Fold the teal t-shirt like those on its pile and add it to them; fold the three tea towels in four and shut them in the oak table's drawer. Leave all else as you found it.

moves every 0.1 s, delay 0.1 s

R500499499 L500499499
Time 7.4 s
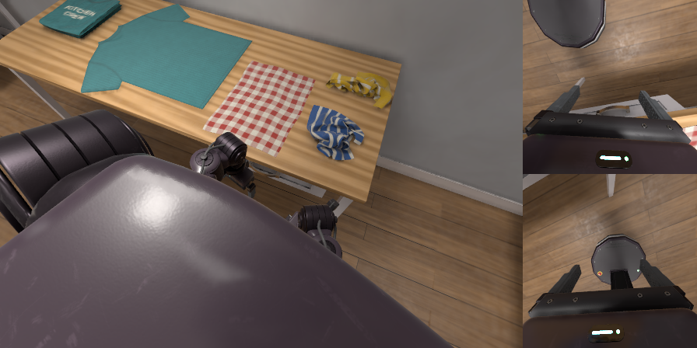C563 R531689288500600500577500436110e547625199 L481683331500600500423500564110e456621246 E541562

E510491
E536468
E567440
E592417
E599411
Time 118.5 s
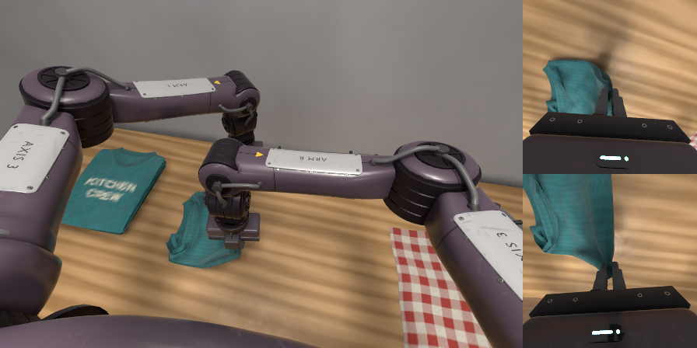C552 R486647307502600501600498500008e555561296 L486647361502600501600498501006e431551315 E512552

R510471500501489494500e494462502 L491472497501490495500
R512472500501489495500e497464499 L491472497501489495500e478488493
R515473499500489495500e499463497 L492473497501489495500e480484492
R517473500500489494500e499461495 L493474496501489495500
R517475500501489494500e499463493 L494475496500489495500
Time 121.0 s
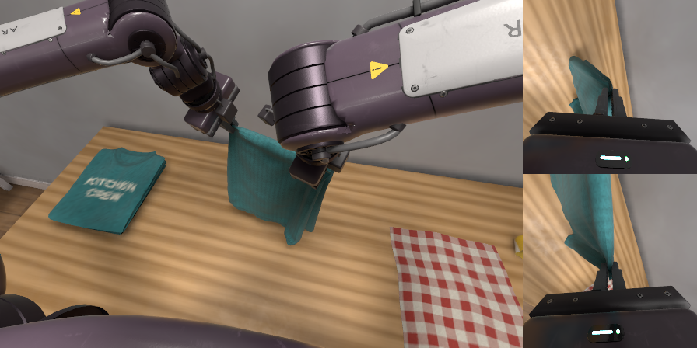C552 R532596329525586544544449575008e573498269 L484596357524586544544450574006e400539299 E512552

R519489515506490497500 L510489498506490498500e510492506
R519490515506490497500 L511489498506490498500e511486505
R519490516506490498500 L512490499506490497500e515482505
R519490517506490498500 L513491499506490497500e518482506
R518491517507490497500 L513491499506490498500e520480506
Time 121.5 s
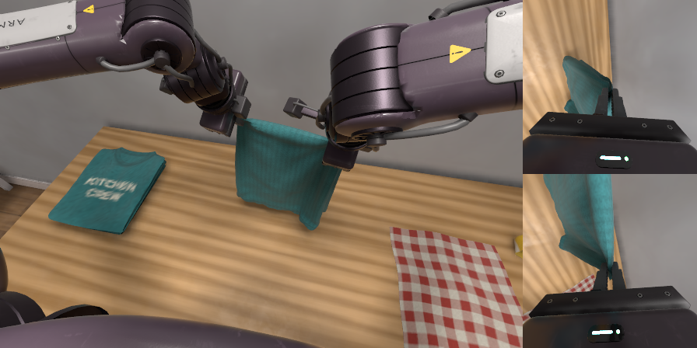C552 R542590339519580558526439575008e584497264 L490590357519579558526439575006e406531301 E512552

R516493516506491497500e525512497 L512492498506491498500e521482506
R514493513505492498500e527517500 L510493498505492498500e520486505
R510495509503495499500e519512499 L507496499503494499500e515489503
R506497505502497499500e508505500 L505497499502497499500e510491501
hold
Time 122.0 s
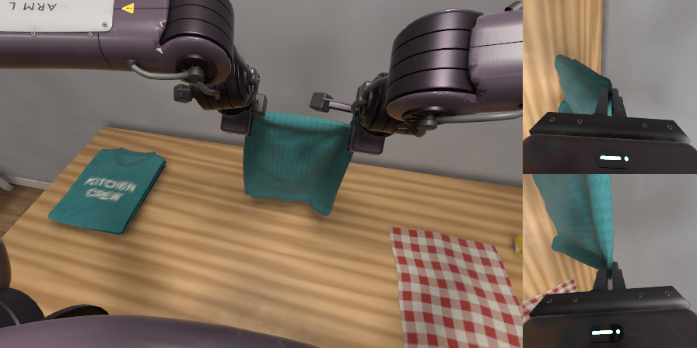C552 R549587346513574566514433573008e594502262 L495587357512574566514433572006e414523303 E512552

R499499499
R498499499501500500500
hold
hold
R501499498
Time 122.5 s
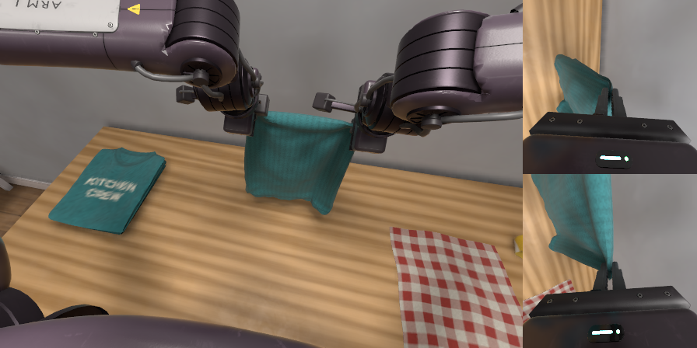C552 R549587347513573567513432572008e595502262 L495587357513573567513432572006e415522303 E512552

hold
hold
L499499498
hold
R500499499 L499499499
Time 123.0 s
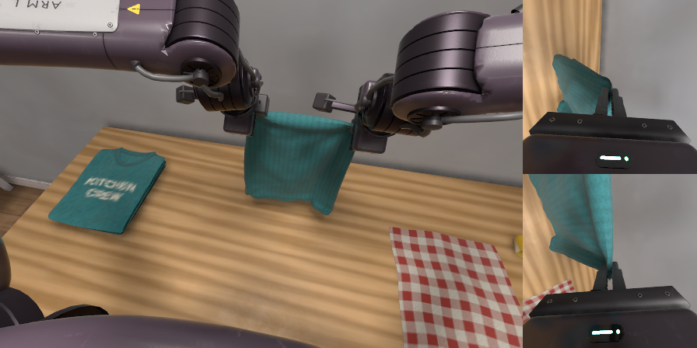C552 R549587347513573567513432572008e595502262 L495587357513573567513432572006e415523303 E512552

hold
hold
hold
hold
hold
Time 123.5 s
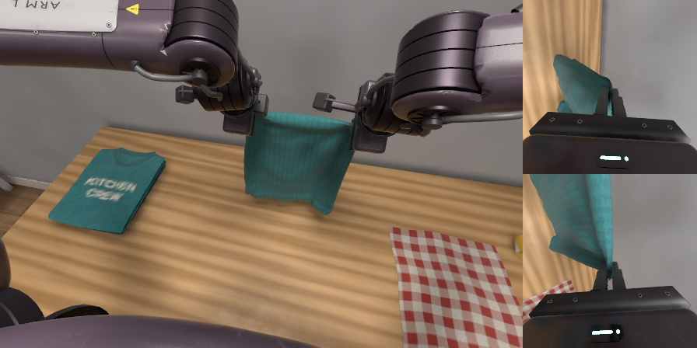C552 R549587347513573567513432572008e595502262 L495587357513573567513432572006e415523303 E512552

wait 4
B500504500
B499509500
B498515500
B497522500
B496528500
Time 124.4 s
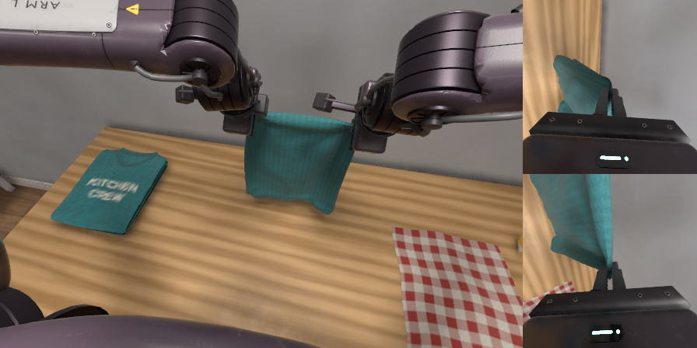C552 R549587347512573567513432572008e592502262 L495587357512573567514432572006e412523303 E512552

B495533500
B495538500
B495543500
B494547500
B493550500
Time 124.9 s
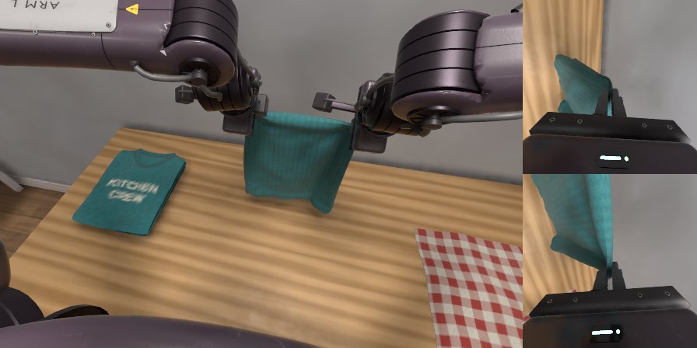C552 R549587347513573567513432572008e594502262 L495587357513573567514432572006e414523303 E512552

B493554501
B492557501
B492560500
B492561500
B492562500
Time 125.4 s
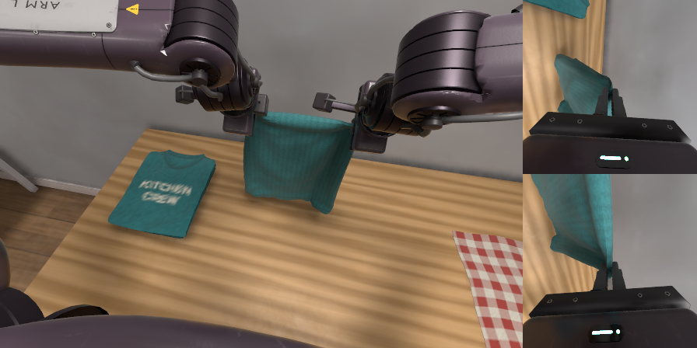C552 R549587347513573567513432572008e594502262 L495587357513573567514432572006e414523303 E512552

B492562500
B492563500
B492562500
B492561500
B492559501
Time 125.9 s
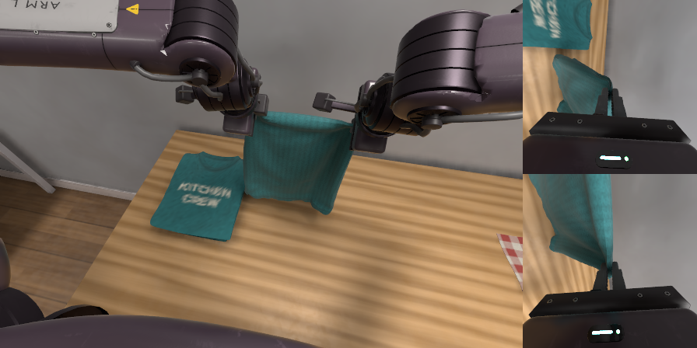C552 R550587347513573567513432572008e591502262 L495587357513573567513432572006e411523303 E512552

B492557501
B493553500
B494550500
B494546500
B494542500
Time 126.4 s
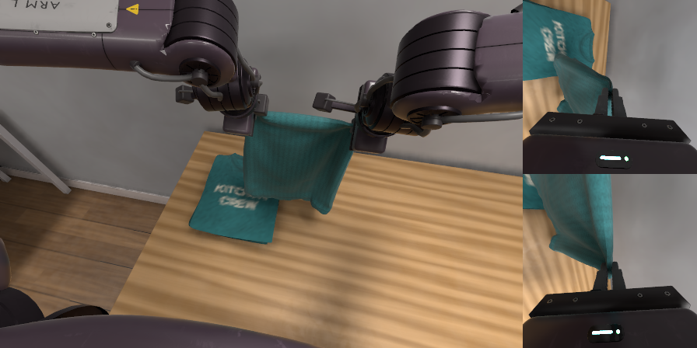C552 R550587347513573567513432572008e593502262 L495587357513573567513432572006e413523303 E512552

B495537500
B496531500
B497526500
B497521500
B498515500
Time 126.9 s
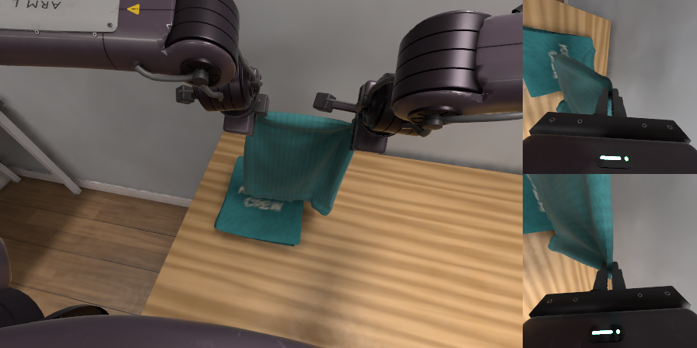C552 R550587347513573567513432572008e596502262 L495587357513573567513432572006e416523303 E512552

B499508500
hold
hold
hold
hold
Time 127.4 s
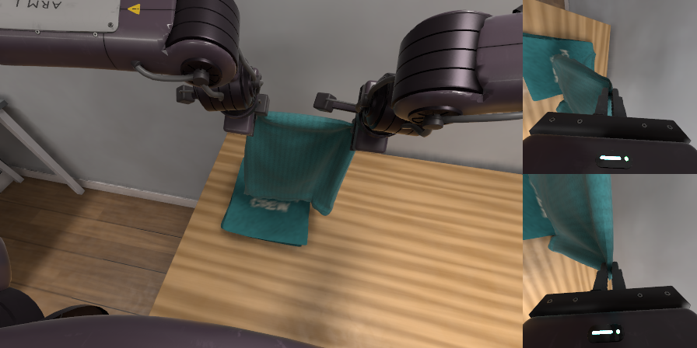C552 R550587347513573567513432572008e595502262 L495587357513573567514432572006e415523303 E512552

L498499498500499500500
hold
hold
hold
hold
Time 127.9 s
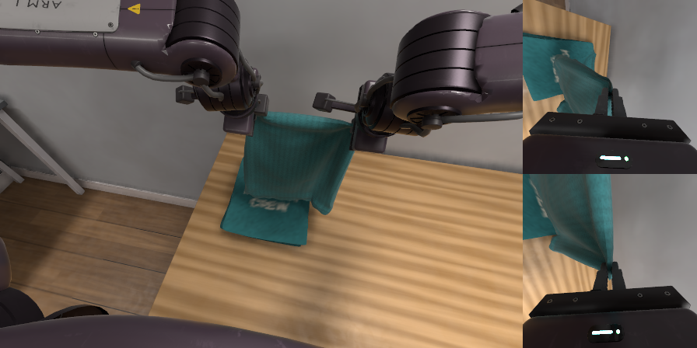C552 R549587347513573567513432572008e595502262 L495587357512574567513432572006e415522303 E512552

hold
hold
hold
hold
hold
hold
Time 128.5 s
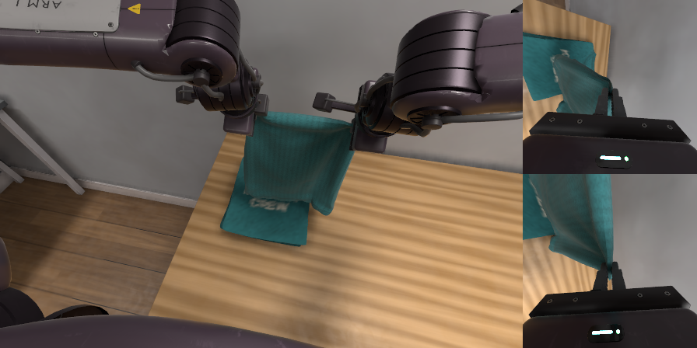C552 R549587347513573567513432572008e595502262 L495587357512574567513432572006e415522303 E512552

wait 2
R500499499 L499499499
R498499502 L498499502
R496498507 L497498507501500500500e499498498
R494497514501500500500 L494497515e497498497
R491496521502500500500 L491496522502500499500
R490497528502500499500 L490497527502500499500
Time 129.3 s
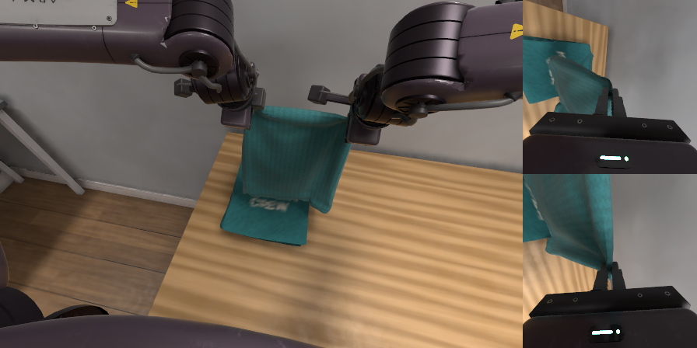C552 R547586354513572568513431571008e591503266 L492586364512572568513431571006e413522302 E512552

R489497532502500499500 L489497531502499500500
R489497533503499500500 L490497533503499499500
R492497532503499500500e490515520 L493497532503500499500
R495497531503500500500e490516520 L495497531503500500500
R496498531503500500500 L497497531503500500500
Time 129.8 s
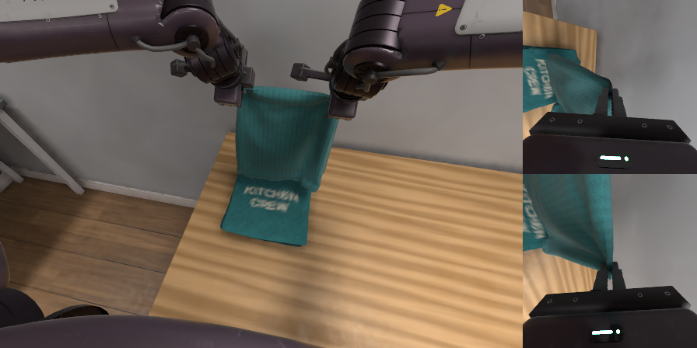C552 R542585370513570570512428569008e585507274 L488585380512570570512428569006e412526302 E512552

R497498532503500500500 L497499532503500499500
R498499533503500499500 L498499532503500499500e510504507
R499500533503499499500e488520518 L499500533503500499500e513503508
R500501532503499500500e490523518 L500500533503500499500e514505509
R502502532504500500500 L501501532503500499500e516507510
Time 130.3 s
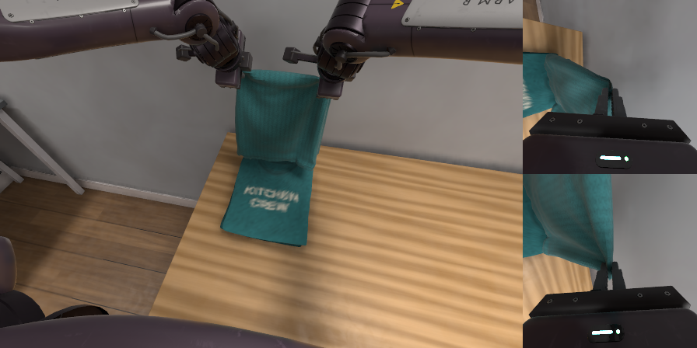C552 R540586390513567573512425566008e578515283 L486586399513567574512425566006e416528305 E512552

R502501532504500499500 L502501532504500499500
R502501529503500499500 L502501529
R502501524503500500500e488524513 L502502524503500500500
R502501516 L502501516
R504500509502500500500 L502500508
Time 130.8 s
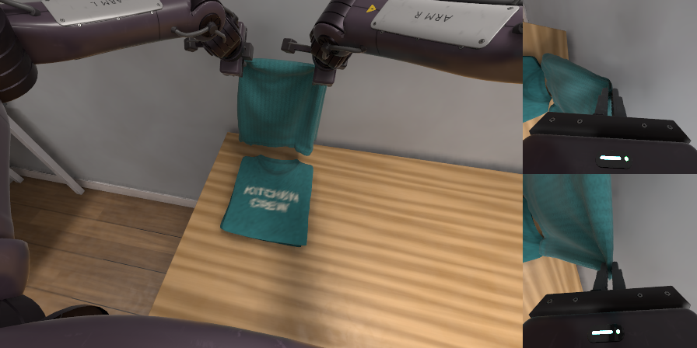C552 R541588406514563576511422562008e570525289 L486588416513563577511422562006e423531309 E512552

R502498502 L502498502
hold
hold
R501499498
hold
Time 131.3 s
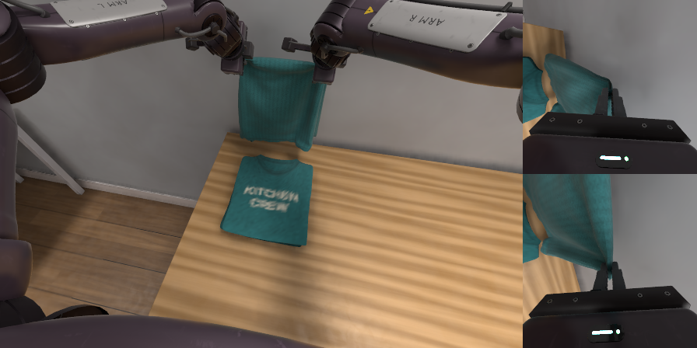C552 R541588408514562577511421561008e569527291 L487588418514562577511422561006e425532310 E512552

hold
R502499498
R502499497
R502499497
L501498498
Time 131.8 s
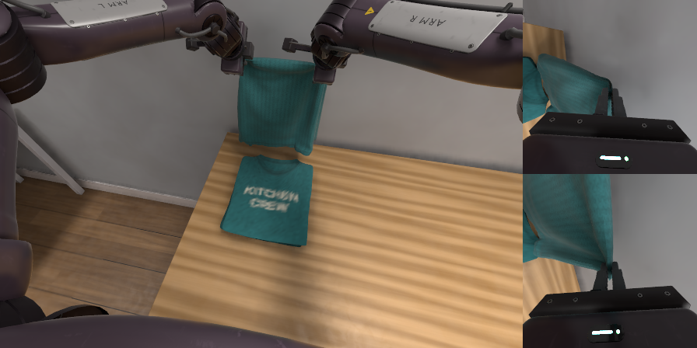C552 R541588408514562577511422561008e569527290 L487588418514562577511422561006e425532310 E512552

hold
hold
hold
hold
hold
